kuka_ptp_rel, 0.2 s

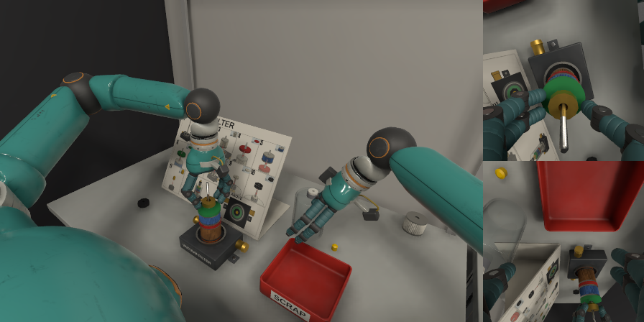R joints 87 79 -48 110 115 -76 -125, 468 -166 161, 3 50 -86, -100 5 0, 110, tips 0 -65 145, 12 62 147, -12 63 147. L joints 122 55 -78 112 -71 89 -124, 412 65 158, -1 0 -100, -89 45 1, 39, tips 0 29 145, 12 -28 147, -12 -28 147. Torso joints 427. Base. Camera 0 -261 563, 76 43 -50, 49 -87 0

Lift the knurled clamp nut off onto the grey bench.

R: GRIP(110.4)
L: PTP_REL {A1 -0.06, A2 0.06, A3 0.08, A4 0.08, A5 -0.01, A6 -0.02, A7 -0.52}
L: GRIP(39.9)
